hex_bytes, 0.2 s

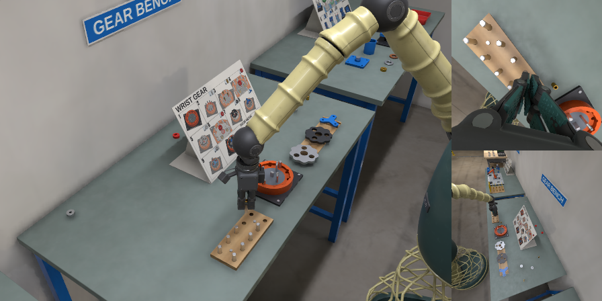R 55 921 905, 0 100 0, -4 0 100, 3. Base. Camera 1019, 0 62 78, 100 1 0

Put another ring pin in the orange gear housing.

71992C762800800800FFF800800800
